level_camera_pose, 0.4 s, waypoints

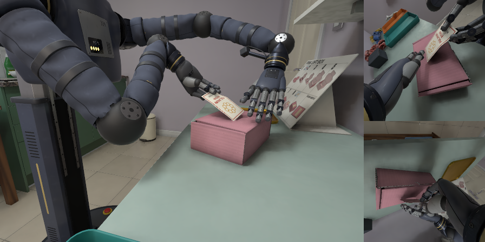R 93 70 550, 76 26 -59, 25 72 64, 6, tips 14 37 125, 20 48 121, 4 67 125, -13 65 121, -28 68 109. L 234 126 547, -5 99 14, 47 -10 88, 29, tips 55 -104 74, 27 -143 96, 3 -151 105, -17 -144 97, -40 -124 84. Base. Camera 1011, 0 27 96, 100 -1 0
R523517387576526441525572564006t500500500i500500500m500500500r500500500l500500500 L559531387495599514547490588029t500500500i500500500m500500500r500500500l500500500 B500500500

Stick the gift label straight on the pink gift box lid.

R526516386576525440526572564000t501510495i501496498 L560525387493599510537493593029t501500500m501498497l500501501
